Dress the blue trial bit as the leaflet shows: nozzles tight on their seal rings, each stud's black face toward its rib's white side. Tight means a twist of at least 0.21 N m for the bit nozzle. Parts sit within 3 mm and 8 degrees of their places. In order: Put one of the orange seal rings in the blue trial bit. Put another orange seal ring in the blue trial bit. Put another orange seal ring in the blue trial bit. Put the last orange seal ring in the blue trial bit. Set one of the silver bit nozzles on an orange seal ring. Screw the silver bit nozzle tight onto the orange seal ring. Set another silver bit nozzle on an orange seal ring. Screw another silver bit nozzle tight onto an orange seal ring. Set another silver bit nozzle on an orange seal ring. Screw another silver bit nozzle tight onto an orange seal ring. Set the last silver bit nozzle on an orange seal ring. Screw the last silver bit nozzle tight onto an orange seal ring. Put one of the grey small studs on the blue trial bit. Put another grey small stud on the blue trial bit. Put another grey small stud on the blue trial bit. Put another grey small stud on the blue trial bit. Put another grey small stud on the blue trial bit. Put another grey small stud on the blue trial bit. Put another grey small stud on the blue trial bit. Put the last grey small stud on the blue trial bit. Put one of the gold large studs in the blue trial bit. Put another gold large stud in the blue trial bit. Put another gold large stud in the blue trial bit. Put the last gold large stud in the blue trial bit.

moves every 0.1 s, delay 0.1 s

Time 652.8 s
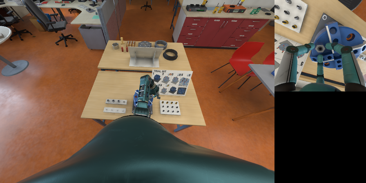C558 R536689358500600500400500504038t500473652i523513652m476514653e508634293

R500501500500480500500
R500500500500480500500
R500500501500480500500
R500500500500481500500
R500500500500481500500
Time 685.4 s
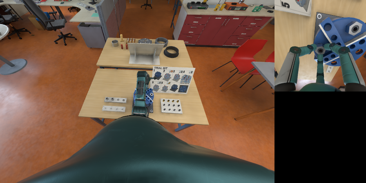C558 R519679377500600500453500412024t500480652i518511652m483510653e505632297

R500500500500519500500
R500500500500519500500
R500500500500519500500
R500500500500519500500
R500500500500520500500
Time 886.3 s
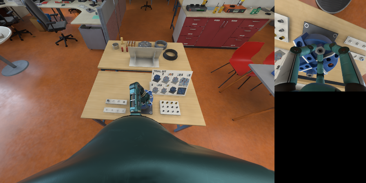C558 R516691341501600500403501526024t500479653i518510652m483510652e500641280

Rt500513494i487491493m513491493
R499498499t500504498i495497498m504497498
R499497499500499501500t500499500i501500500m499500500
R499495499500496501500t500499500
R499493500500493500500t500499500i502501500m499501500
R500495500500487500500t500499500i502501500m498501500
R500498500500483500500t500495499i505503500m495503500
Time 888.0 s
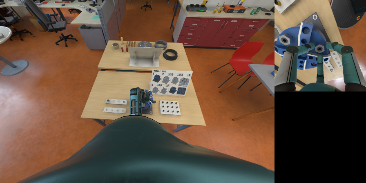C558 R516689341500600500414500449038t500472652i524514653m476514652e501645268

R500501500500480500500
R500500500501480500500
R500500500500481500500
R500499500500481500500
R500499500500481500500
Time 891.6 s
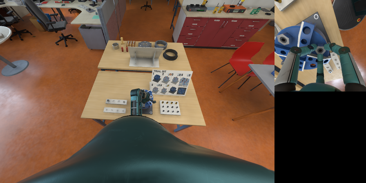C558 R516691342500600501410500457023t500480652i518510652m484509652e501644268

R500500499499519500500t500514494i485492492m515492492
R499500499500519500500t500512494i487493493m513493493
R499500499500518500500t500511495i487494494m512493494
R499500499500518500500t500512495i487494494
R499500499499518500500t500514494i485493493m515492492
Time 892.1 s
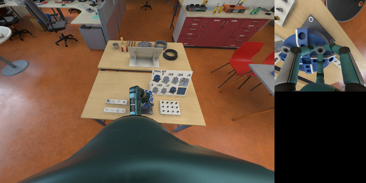C558 R516691342500600500401500485023t500480652i518510652m484509652e501643272

R500500499499519500500t500516493i483492491m516491491
R499499499500519501500i482491490m517490490
R499499499500517501500i482491490
R499499499500514500500t500515493i484492492m515491491
R498499499499510500500t500516492i482491491m517490490
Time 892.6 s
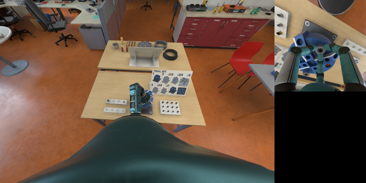C558 R517691341500600500402500519022t500480652i518510652m484509652e500641279

R498499499500507500500i482491491
Ri482492491
R498499499500501501500i482492491
Ri482492491
Ri482492491
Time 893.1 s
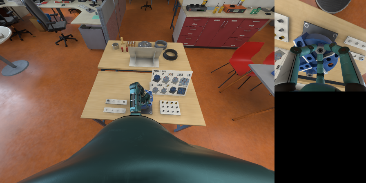C558 R516691341500600500403500526022t500480652i518510652m484509652e500641280

R498499499500500500500i482492491
Ri482492491
Ri482492491
Rt500508497i491496496m509495496
R498497499t500501500i499500500m501500500
R499496499500498500500t500499500i501500500m499500500
R499494499500495500500t500499500i501501500m499501500
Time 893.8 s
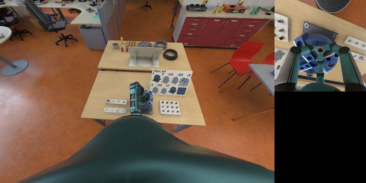C558 R516691341500600500404500526025t500479653i518511652m483510653e500641280

R499494500500490500500t500499499i502501499m499501499
R499496500500484500500t500498499i503501500m499501499
R499499500500481500500t500494499i504503500m495503499
R500500500500480500500t500495500m495503501
R500500500500480500500m496502501
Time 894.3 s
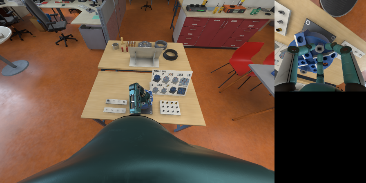C558 R516689341500600500400500500036t500473652i522513652m478513652e500642276

R500501500500480500500i502501501
R500501500500481500500
R501500500500481500500
R500500499501480500500
R500500500501480500500
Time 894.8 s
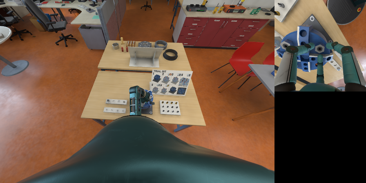C558 R516689341500600500406500465039t500472652i524514653m477514652e501644270

R500500500500481501500
R500499501500481500500
R501500500500480500500
R501500500500480500500
R501500500501481500500
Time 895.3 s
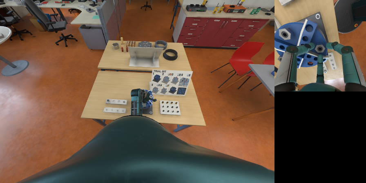C558 R516689342500600499424500435039t500472652i524514653m477514652e502645266

R500500499501481500500
R500501499500481500500
R500502500500482500500
R500503500500486500500
R500504500500491501500
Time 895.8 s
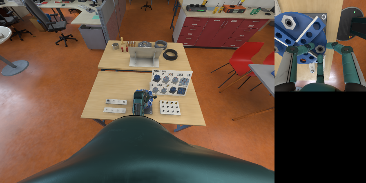C558 R516690341500600500448500415039t500472652i524514653m477514652e502646262

R500503500500495501500
R500502500500497500500
R500501500500498500500
hold
hold
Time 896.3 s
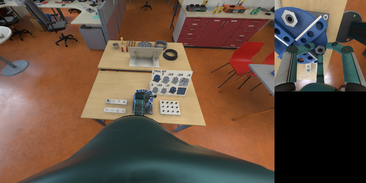C558 R516691341500600500453500412039t500472652i524514653m477514652e503646261

hold
Rt500504500i495497500m504497500
hold
Rt500504500i495497500m505497500
Rt500504500i495497500m505497500
Rt500499500i495497500m505497500
Rt500503499i495497498m504498498
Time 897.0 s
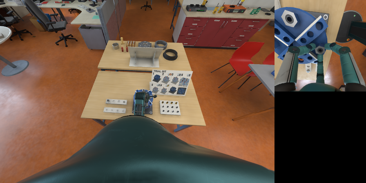C558 R516691341500600500453500412028t500477653i519511653m481511653e502646261

Rt500509497i489493494m511494494
Rt500514494i483490490m516490490
R500500500500502500500
R500500500500506500500
R500499500500511500500
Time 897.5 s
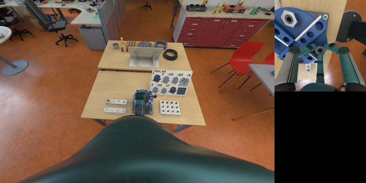C558 R516691341500600500451499413024t500478652i517510652m483510652e502646261

R500499500500516500500t500512495i483490491m516490491
R500499500500519500500i483490490
R500499500500520500500t500513494m517490490
R500499500500520500500
R500499501500520499500i482489490m518489490
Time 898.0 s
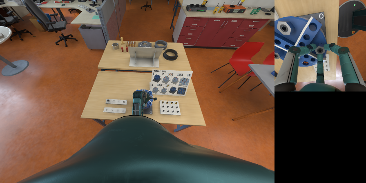C558 R516691341499600500428499431024t500478652i517510652m483510652e502645264

R500500501500520499500
R499500500500520500500
R499500500500520500500
R500500500500520500500
R500499500500520500500
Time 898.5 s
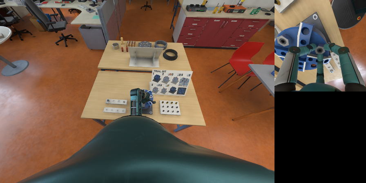C558 R516691341500600500408500461024t500478652i517510652m483510652e501644269

R500499500500520500500
R500499500499520500500
R500499500499520500500
R500499500500520500500
R500499499500520500500
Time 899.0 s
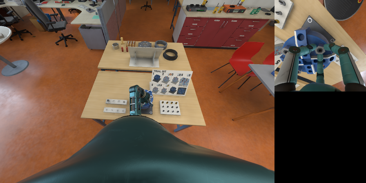C558 R516691341500600500400500492024t500478652i517510652m483510652e501643274

R500499499500519500500
R500499500500516500500
R500499500500512500500
R500499499500508500500
Ri483489490m517489490
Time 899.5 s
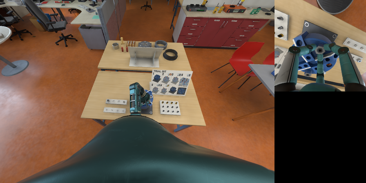C558 R516691341500600501403500523024t500478652i517510652m483510652e501641280

hold
hold
R500498499500501500500t500507497i491494495m509494495
R500497500500500500500t500501500i499500500m501500500
R500494500500497500500t500499500i501500500m499500500
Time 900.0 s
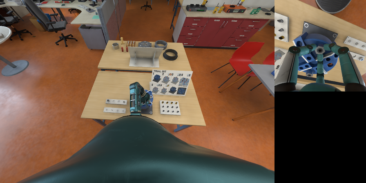C558 R516691341500600500403500526025t500478652i518510652m482510652e501641280

R500492500500493500500t500498500i501501500m499500500
R500495500500487500500t500498499i501501499m499501499
R500499500500483500500t500497500i502501500m498501500
R500500500500480500500t500497500i505503500m495503500
R500500500500480500500
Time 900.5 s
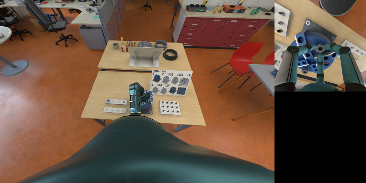C558 R517689342500600500400500503032t500474652i521512652m479512652e501642277

R500500499500480500500
R500501499500481500500
R500500499500481500500
R500500499500480500500t500499501
R500500499500480500500
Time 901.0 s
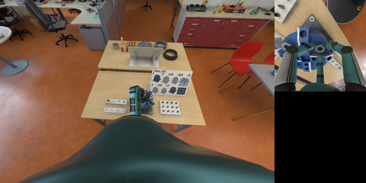C558 R516689341500600500405500468038t500473652i524514652m476514652e501644271

R500500500500480500500
R500500500500481500500
R501500501501481500500
R500501500501481501500
R500500500500480501500
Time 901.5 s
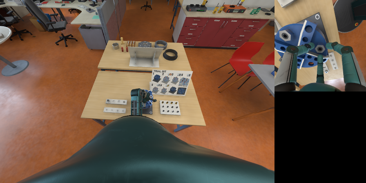C558 R517689341500600500422500438038t500472653i524514652m476514652e502645266

R500500500500480500500
R500500500500481500500
R499500500500481500500
R499500500501481500500
R500501500501481500500
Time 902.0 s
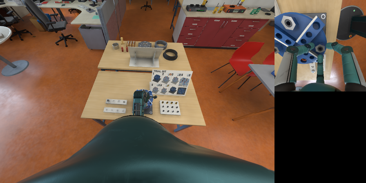C558 R516689341500600500448500415038t500472653i524514652m476514652e502646262

R501503500500483500500
R501504500500488500500
R500504500500492500500
R499503500500495501500
R500502499500497500500
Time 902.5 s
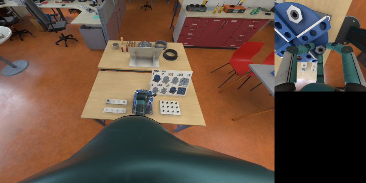C558 R516691341500600500466500406038t500472653i524514652m476514652e503646261

R500501499
hold
hold
Rt500506500i496498500m504498500
hold
Rt500506500i496498500
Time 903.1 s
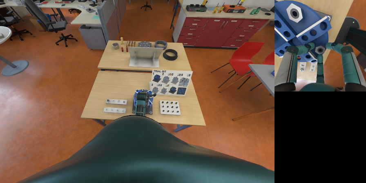C558 R516691341500600500467500405034t500475653i522513652m478513652e503646260

Rt500506500i496498500m504498500
Rt500501499i499500500m504498500
Rt500500499m504498500
R500500499500502501500t500506498i494497498m503498499
R500500500500505500500t500513496i487492494m510494495
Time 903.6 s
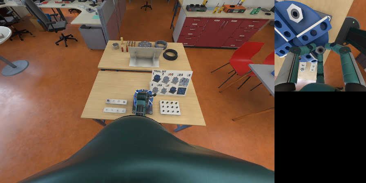C558 R516691341500600500467500405028t500477653i521512653m482511653e503646260

R500501500500510500500t500518493i481489490m516491491
R500501500500515500500t500518492i480488489m518490489
R500500499500518500500i481489489
R500500499500519500500m517490490
R500500499500519500500
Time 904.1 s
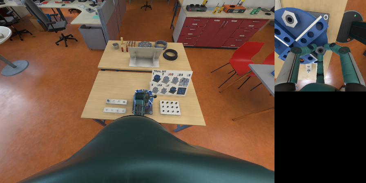C558 R516691341500600500447500415024t500480653i518511652m483510652e502646262

R500500499500518500500
R500500499499518500500
R500500500499518500500
R500500500499519500500
R500500500500519500500
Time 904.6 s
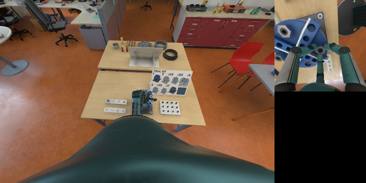C558 R517691341500600500422500437024t500480653i518511652m483510652e502645266

R500500500500519500500
R500500500500518500500
R500500500500518500500
R500500500500518500500
R499500500499519500500
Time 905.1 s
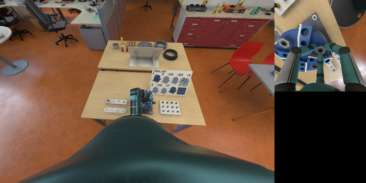C558 R517691342500600501407500463024t500480653i518511652m483510652e501644269

R499499500499519500500
R499499500500519501500
R499499499500518501500
R499500499500518500500
R499500500500518500500t500516492i482489490
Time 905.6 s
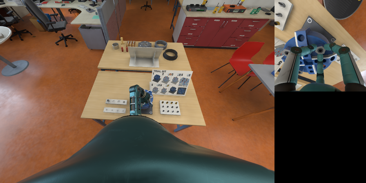C558 R516691341500600500400500498024t500480653i518510652m483510652e500642276

R499500500500517500500
R499500500499514501500
R499500500499511500500
R498500500500507500500
R498500500500504500500
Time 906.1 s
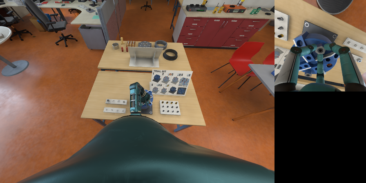C558 R517691342500600500403500522024t500480652i518511652m483510652e500641280

hold
hold
R499498500t500512495i487491494m513492493
R499497500t500504498i495497498m505497498
R498495500500496501500t500499500i501500500m499500500
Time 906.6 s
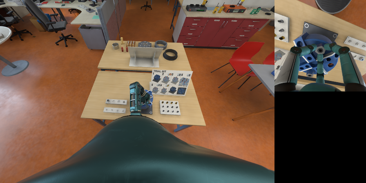C558 R517691341500600500403500526025t500480653i519511652m483510652e500641280

R498493500501492500500t500499500
R499494499501487500500t500499500i501501500m498501500
R500497499500483500500t500499499i502501500m498501500
R500500500500481500500t500495499i505503500m495503500
R500501501500480500500i504502500
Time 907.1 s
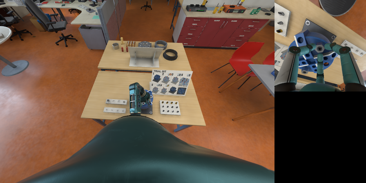C558 R516689342500600500400500506030t500476653i520512652m481511652e501642278

R500501500500480500500
R500500499500480500500m498501500
R500500499500481500500
R500500499500481500500
R500500500500480500500
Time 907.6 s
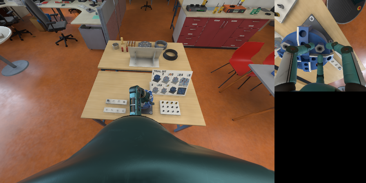C558 R516689341500600500405500468038t500472652i524514652m476514652e501644271

R500499500501480500500
R501500500501481500500
R501500500500481500500
R501500500500480500500
R500499500500480500500
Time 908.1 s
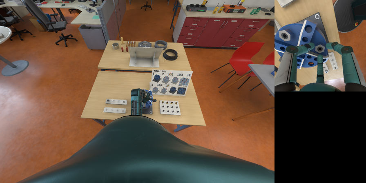C558 R516689342500600500422500437038t500472652i524514652m476514652e502645266

R500500499500481500500
R500500500500481500500
R500500500501480501500
R500500500501480501500
R500501500500482500500
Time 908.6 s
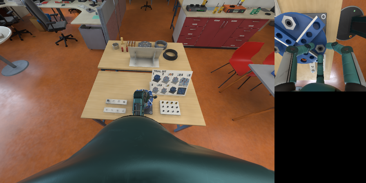C558 R516689341500600500446500416038t500472652i524514652m476514652e502646263

R500502500500484500500
R500503500500488500500
R500504500500492500500
R500504500500495500500
R500503500500497500500
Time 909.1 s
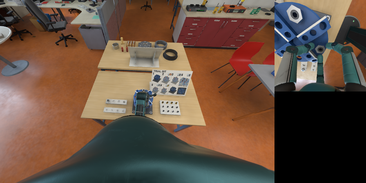C558 R516690341500600500466500406038t500472652i524514652m476514652e503646261

hold
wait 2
Rt500504500i496498500m503498500
hold
Rt500504500i496498500
Rt500504500i496497500m503498500
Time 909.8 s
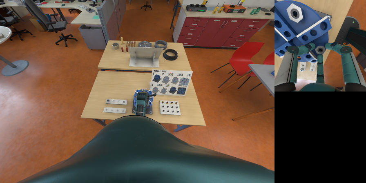C558 R516691341500600500467500405032t500476652i521512652m479512652e503646260

Rt500504500i496498500m503498500
Rt500505500i499500500m503498501
R500500500500502500500t500499500m503498501
R500501500500505500500m504498500
R500501500500510500500t500504498i496497498m503498498
